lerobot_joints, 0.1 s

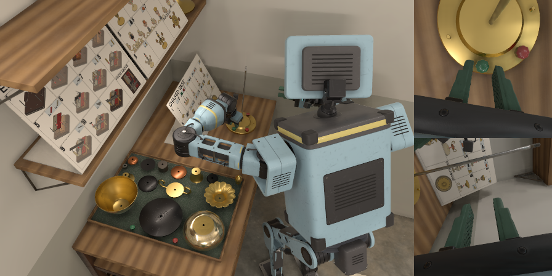R joints 65 33 -41 138 28 -45 -63, 477 -19 233, 63 78 -3, 2 3 100, 29. L joints 115 55 -90 113 84 -67 2, 512 200 55, 19 -28 -94, -84 -55 0, 27. Torso joints 360. Base. Camera -591 700 1274, 64 -21 -74, -32 -95 -1
{"right_j1.pos": 65.2, "right_j2.pos": 33.3, "right_j3.pos": -40.7, "right_j4.pos": 137.7, "right_j5.pos": 27.8, "right_j6.pos": -44.8, "right_j7.pos": -62.5, "right_grip.pos": 26, "left_j1.pos": 114.8, "left_j2.pos": 54.6, "left_j3.pos": -90.0, "left_j4.pos": 113.3, "left_j5.pos": 84.5, "left_j6.pos": -67.2, "left_j7.pos": 2.4, "left_grip.pos": 25, "t1.pos": 359.6, "forward.pos": 0.0, "left.pos": 0.0, "turn_left.pos": 0.0}

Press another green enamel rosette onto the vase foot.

{"right_j1.pos": 65.2, "right_j2.pos": 33.3, "right_j3.pos": -40.7, "right_j4.pos": 137.7, "right_j5.pos": 27.7, "right_j6.pos": -44.8, "right_j7.pos": -62.5, "right_grip.pos": 26, "left_j1.pos": 116.2, "left_j2.pos": 57.6, "left_j3.pos": -88.4, "left_j4.pos": 116.1, "left_j5.pos": 86.1, "left_j6.pos": -68.9, "left_j7.pos": 3.3, "left_grip.pos": 25, "t1.pos": 359.5, "forward.pos": 0.0, "left.pos": 0.0, "turn_left.pos": 0.0}
